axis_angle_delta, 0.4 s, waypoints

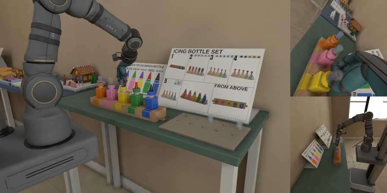R 425 111 132, 0 0 -100, 23 97 0, 19, tips 13 23 104, 20 56 105, 5 54 105. Base. Camera -98 -661 329, 62 74 -28, 76 -65 -4

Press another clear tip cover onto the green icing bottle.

position: 1.7 -4.7 3.4; rotation: -0.01 0.11 -0.99 3.6; gripper: 3.9; thumb: 0.0 -1.0 0.0; index: 0.0 0.9 0.0; middle: 0.0 1.1 0.0
base: 0.0 0.0 0.0
